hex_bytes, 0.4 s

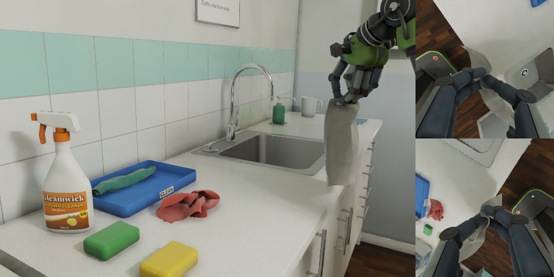R 415 94 938, -29 96 6, 96 29 4, 0, tips 0 -3 145, 12 4 147, -12 5 147. L 314 93 784, -19 95 24, -34 -29 89, 0, tips 0 6 141, 12 -6 144, -12 -6 143. Base. Camera 381, 0 24 97, 100 -1 0

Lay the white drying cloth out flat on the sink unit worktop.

80B7C282E7F37FC800FFF80080080080080080080080080083D81A82D8087F57FDFFF80080080080080080080080080082880B801
